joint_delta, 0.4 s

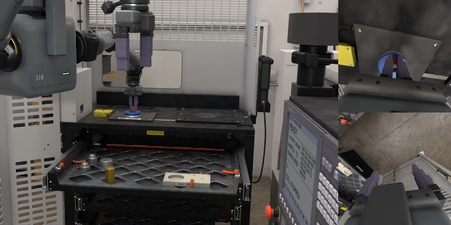R joints 139 13 -147 62 -84 60 117, 579 -275 1628, 0 0 -100, 0 -100 0, 94. L joints 71 110 -135 41 -42 48 -29, -115 868 1260, 0 0 -100, 94 35 0, 15. Torso joints 785. Base. Camera 1120 -1177 1726, -44 88 -20, 89 45 2

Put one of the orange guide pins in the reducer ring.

L500500500500500499500510 B500500500
